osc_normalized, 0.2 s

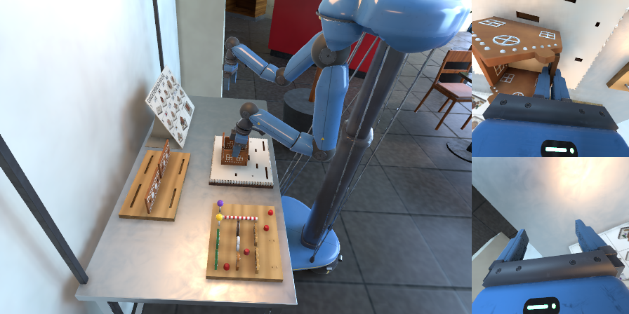R 584 -255 185, 0 0 -100, 0 100 0, 94. L 355 221 105, 17 6 -98, -37 93 -1, 11. Base. Camera 58 1104 872, 24 -72 -65, -93 -37 7

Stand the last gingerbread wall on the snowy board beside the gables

[0.000, 0.000, 0.000, 0.000, 0.000, 0.000, -1.00, -0.003, 0.001, -0.031, 0.000, 0.000, 0.000, 1.00, 0.000, 0.000, 0.000]
